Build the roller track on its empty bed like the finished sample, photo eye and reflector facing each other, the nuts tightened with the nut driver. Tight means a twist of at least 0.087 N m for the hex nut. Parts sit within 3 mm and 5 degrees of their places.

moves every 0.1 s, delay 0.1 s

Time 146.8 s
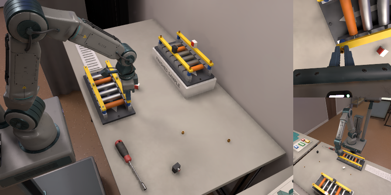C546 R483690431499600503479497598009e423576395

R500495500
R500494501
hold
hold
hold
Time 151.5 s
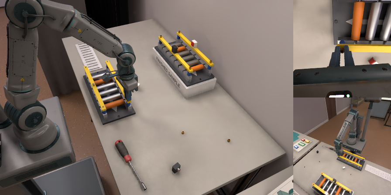C546 R482691430497600502447497585009e416576413

hold
R499499500500476500514
R499499500500451500510
R500499500500439500500
R501499499500438500500
R501500500500438500500
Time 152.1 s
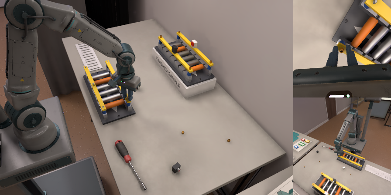C546 R483690430497600499407497536019e417576411

R501500500500438500500
R501501500500439501500
R501500500500439501500
R500500500500438501500
R500500500501438500500
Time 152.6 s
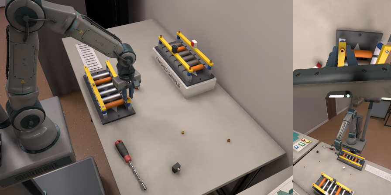C546 R484690431498600497425496434019e418576407

R500500500501438500500
R500501500500439500500
R500501500500439500500
R500501501500438500500
R500500500500438500500
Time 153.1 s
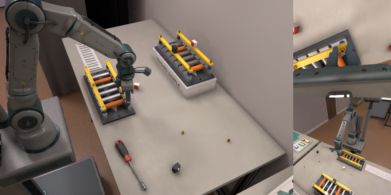C546 R483691432502600498523497403019e419576404

R499500500500438500500
R499500500500439500500
R500500500500439500500
R501500500500438500500
R500500500500438500500
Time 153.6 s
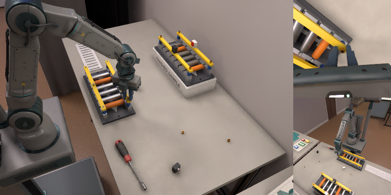C546 R482691432503600500597497475019e421576401

R500500500500438500500
R500501500500439500500
R500501500500439500500
R499500499500442500481
R499499499500461500500
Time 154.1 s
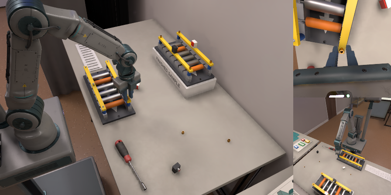C546 R482691432501600503567497574017e423576399

R500500500500487500500
R501500500500520500500
R501500500500546500500
R501500500500560499500
R500500500500562499500
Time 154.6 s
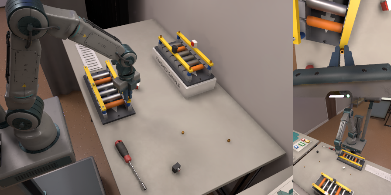C546 R482691432501600503579497561009e423576398

R500500500500562500500
R500500500500562500500
R500500500500562500500
R500500500500561500500
R500500500500562501500
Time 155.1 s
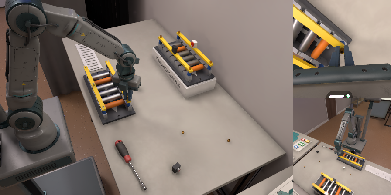C546 R483691432504600500591497458009e421576402

R500500500500562501500
R500500500500562500500
R499500500500562500500
R499500501500562500500
R499500501500562500500
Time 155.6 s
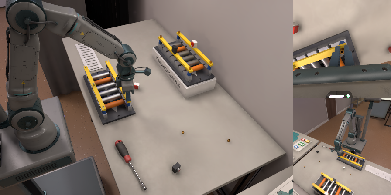C546 R484691432501600497504497400009e420576405

R499499501500561500500
R499499501500561500500
R499500501500562500500
R499500501500562500500
R499500502500562500500
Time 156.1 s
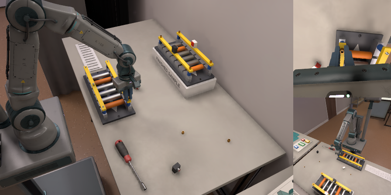C546 R484691431498600497413497450009e418576408

R500500502500562500500
R500499502500562500500
R500499502500561499500
R500499502500561499500
R500499502501558499500
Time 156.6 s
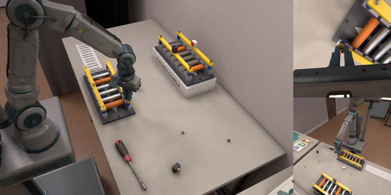C546 R483691430497600500416497553009e417576411

R501499502501538500500
hold
R501499502500502500500
R501499502500500499500
hold
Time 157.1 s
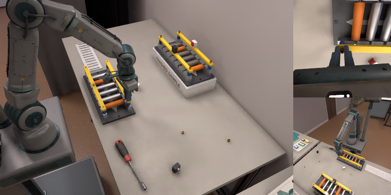C546 R482691430497600501447497585009e416577413

hold
R500500500500500500500
hold
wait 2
R500500501501475500514
R501500501501451500510
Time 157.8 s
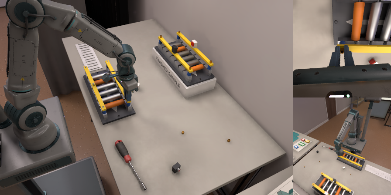C546 R482691430497600501446497584014e416577413

R501500500500439500500
R501499501500438500500
R500499501500438500500
R500499500500438500500
R500500499500438500500
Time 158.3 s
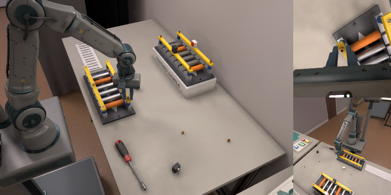C546 R483691431497600498400497493019e418576410

R500500500501438500500
R500500500500439501500
R500500500500439500500
R500501500500438500500
R499501499500438500500
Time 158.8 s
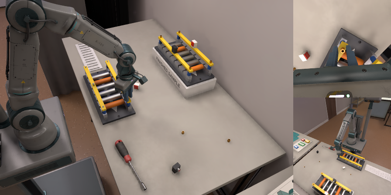C546 R484691432500600497459497409019e419576406

R500500500500439500500
R500500500500439500500
R501499500500438500500
R500500500500438500500
R500500500500438500500
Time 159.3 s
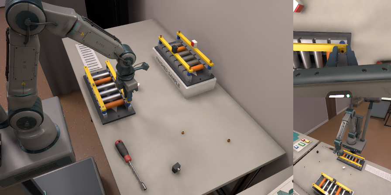C546 R483691432503600499562497422019e420576403

R500500500500438500500
R500500500500439500500
R500500500500439500500
R499500499499438500500
R500500500500438500500
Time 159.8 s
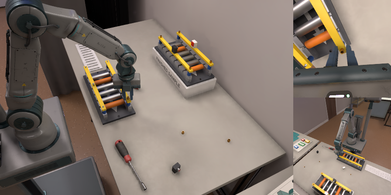C546 R482691432503600502598497519019e422576400

R500500500500439500500
R501500500500442500481
R500499500500461500500
R501499500500487500500
R501500500500521500500
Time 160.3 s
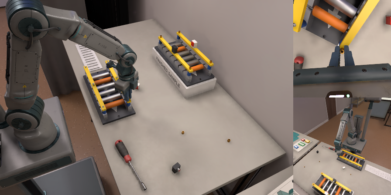C546 R482691431500600503548497588010e423576398

R501500500500546499500
R501500500500560499500
R501500500500562500500
R501500500500562500500
R501500500500562500500
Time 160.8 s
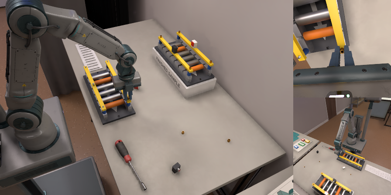C546 R482691432502600502598497522009e422576400

R500500500500562500500
R500500500500562500500
R500500500500562500500
R500500500500562500500
R500499500500562500500
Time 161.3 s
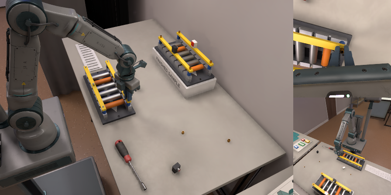C546 R483691432503600498564497423009e421576403

R500499500500562500500
R500500500500561500500
R500500500500561500500
R500500501500562500500
R500500501500562500500
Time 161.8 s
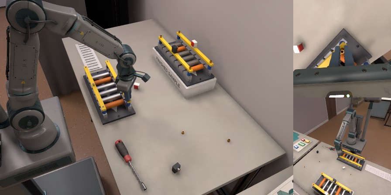C546 R484691431500600497462497408009e419576406

R500500501500562500500
R500500501500562500500
R500500501500562500500
R500500501500562500500
R500500501500562500500
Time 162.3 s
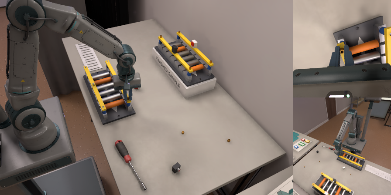C546 R483691430497600498400497491009e418576409

R500500501500561500500
R500500501500562499500
R500500501500558499500
R500500501500538500500
R500500501500515500500
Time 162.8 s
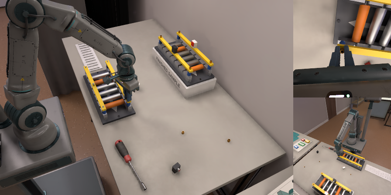C546 R482691430497600502442497582009e417576413

hold
hold
R500500501500475500515
R500500501500451500510
R501500501500438500500
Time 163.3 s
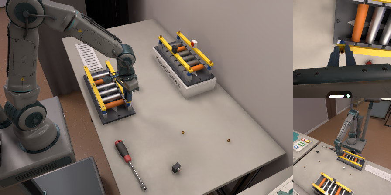C546 R483691431497600501431497572024e417577413

R501500500500438500500
R500499500500438500500
R499499500500438501500
R500500500500438501500
R500500500501439500500
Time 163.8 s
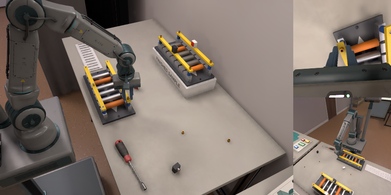C546 R483691431497600497404497471019e418576409

R500500500501439500500
R500500499500438500500
R501500500500438500500
R500500500500438500500
R500499499500439500500
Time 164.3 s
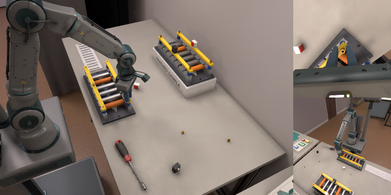C546 R484691432501600497480497402019e419576406

R500500500500439500500
R500501500500438500500
R499501500500438500500
R499500500500439500500
R500500500500439500500
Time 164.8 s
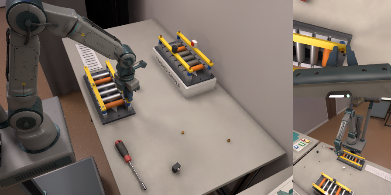C546 R483691432503600499578497437019e421576403

R500500500500438500500
R500500500500438500500
R500500500500438500500
R500500500500439500500
R500500500500439500500
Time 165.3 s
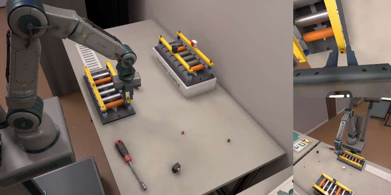C546 R482691432502600502592497540019e422576400

R500499499500442500481
R500499499500461500500
R501500500500487499500
R501500500500520499500
R501500500500546500500
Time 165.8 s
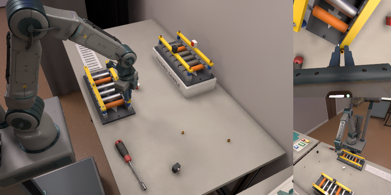C546 R482691431501600503551497586009e423576398

R501500500500560500500
R501500500500562500500
R500500500500562500500
R500500500500562500500
R500500500500562500500
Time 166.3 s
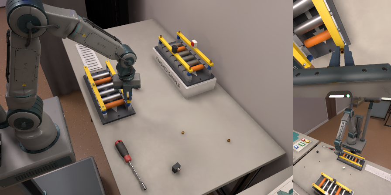C546 R482691432503600501600497500009e422576400

R500500500500562500500
R500500500500562500500
R499500499500562500500
R499500499500561500500
R499500500500561500500
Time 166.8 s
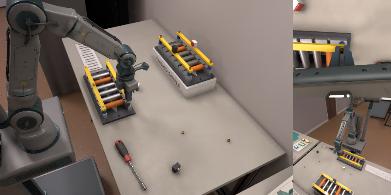C546 R483691432503600498546497411009e420576403

R499500500500562500500
R499500500500562500500
R499500500500562500500
R499500501500562500500
R499500501500562500500
